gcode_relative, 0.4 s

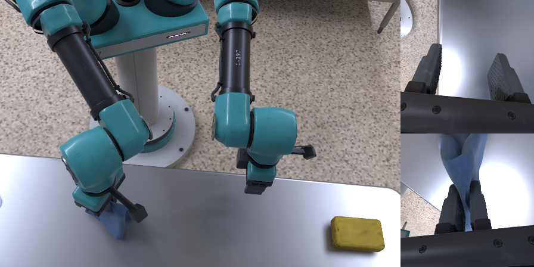R 755 -261 1002, 0 0 -100, 67 -74 0, 10. L 806 61 993, 0 0 -100, 91 -42 0, 59. Camera 1102 -242 1795, -46 24 -85, 37 93 7

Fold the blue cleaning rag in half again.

T1 G91 G1 X-4.7 Y4.2 Z-9.7 A0.0 B0.0 C0.0 S8.2
